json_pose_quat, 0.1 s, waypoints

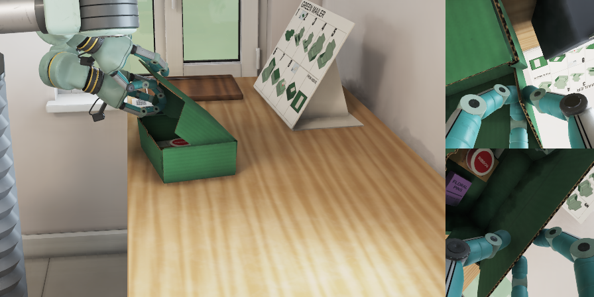R 518 -38 991, 81 21 -55, 53 14 84, 27, tips 0 -20 147, 20 11 147, -18 10 147. L 550 93 890, 92 6 -40, -12 98 -13, 0, tips 0 11 147, 7 -2 146, -4 -4 146. Base. Camera 237 -1470 1355, 27 90 -34, 96 -29 0
{"right": {"position": [0.518, -0.038, 0.991], "rotation": [0.293, 0.539, 0.694, 0.376], "gripper": 0.027, "thumb": [0.000, -0.020, 0.147], "index": [0.020, 0.011, 0.147], "middle": [-0.018, 0.010, 0.147]}, "left": {"position": [0.550, 0.093, 0.890], "rotation": [0.548, -0.087, 0.831, -0.023], "gripper": 0.000, "thumb": [0.000, 0.011, 0.147], "index": [0.007, -0.002, 0.146], "middle": [-0.004, -0.004, 0.146]}, "base": [0.000, 0.000, 0.000]}

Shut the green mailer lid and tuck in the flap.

{"right": {"position": [0.517, -0.038, 0.989], "gripper": 0.013, "thumb": [0.000, -0.012, 0.147], "index": [0.013, 0.008, 0.147], "middle": [-0.011, 0.007, 0.147]}, "left": {"position": [0.551, 0.093, 0.891], "rotation": [0.546, -0.088, 0.833, -0.024], "thumb": [0.000, 0.000, 0.140], "index": [-0.007, 0.004, 0.137], "middle": [0.009, 0.005, 0.137]}, "base": [0.000, -0.001, 0.001]}
